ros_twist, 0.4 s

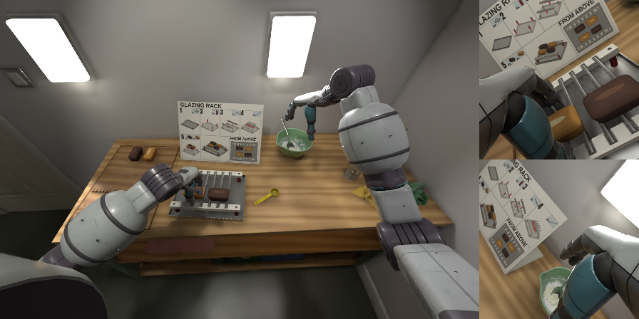R 741 -121 281, 0 0 -100, 82 57 0, 119, tips 21 -14 152, 30 130 154, 6 130 155. L 485 263 93, 0 0 -100, -99 -11 0, 55, tips 21 -21 154, 34 -96 154, 10 -96 154. Base. Camera 110 13 725, 67 12 -73, 17 -99 0

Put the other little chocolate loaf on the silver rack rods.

right_twist: {linear: {x: 0.000, y: 0.000, z: 0.000}, angular: {x: 0.00, y: 0.00, z: 0.00}}
right_gripper: {position: 0.119}
right_thumb: {thumb_x: 0.000, thumb_y: 0.000, thumb_z: 0.000}
right_index: {index_x: 0.000, index_y: 0.000, index_z: 0.000}
right_middle: {middle_x: 0.000, middle_y: 0.000, middle_z: 0.000}
left_twist: {linear: {x: 0.000, y: 0.000, z: 0.005}, angular: {x: 0.00, y: 0.00, z: 0.00}}
left_gripper: {position: 0.057}
left_thumb: {thumb_x: 0.000, thumb_y: 0.000, thumb_z: 0.000}
left_index: {index_x: 0.000, index_y: 0.003, index_z: 0.000}
left_middle: {middle_x: -0.002, middle_y: 0.001, middle_z: 0.000}
cmd_vel: {linear: {x: 0.000, y: 0.000}, angular: {z: 0.000}}
